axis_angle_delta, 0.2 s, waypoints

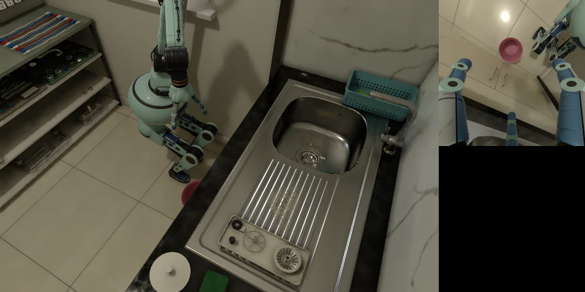R 264 -310 915, 0 0 -100, 0 100 0, 142, tips 0 -82 147, 71 41 147, -71 41 147. Base. Camera 750 -1008 1714, -28 58 -77, 91 42 -1

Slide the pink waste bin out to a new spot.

position: -0.2 -0.4 -2.7; rotation: 0.00 0.00 -1.00 2.0; gripper: 12.5; thumb: 0.0 1.2 0.0; index: -1.0 -0.6 0.0; middle: 1.0 -0.6 0.0
base: 0.0 0.0 0.0
